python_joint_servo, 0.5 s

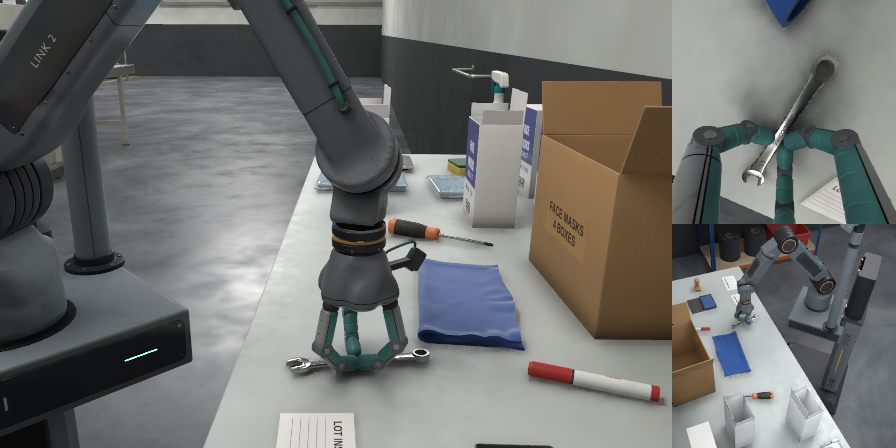R joints -40 34 115 -9 36 66, 402 286 3, 0 0 -100, 82 -58 0, 8, tips 0 -19 133, 7 5 133, -7 5 133. Torso joints 537. Camera 850 -160 380, -70 65 -30, 68 74 0
arm.servo_j([-0.694, 0.601, 2.000, -0.159, 0.628, 1.146])
arm.gripper.move(0.008)
arm.move_thumb(0.000, -0.019, 0.133)
arm.move_index(0.007, 0.005, 0.133)
arm.move_middle(-0.007, 0.005, 0.133)
torso.move(0.537)

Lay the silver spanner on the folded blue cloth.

arm.servo_j([-0.707, 0.495, 1.940, -0.214, 0.822, 1.081])
arm.gripper.move(0.000)
arm.move_thumb(0.000, -0.015, 0.131)
arm.move_index(0.003, 0.002, 0.130)
arm.move_middle(-0.003, 0.002, 0.130)
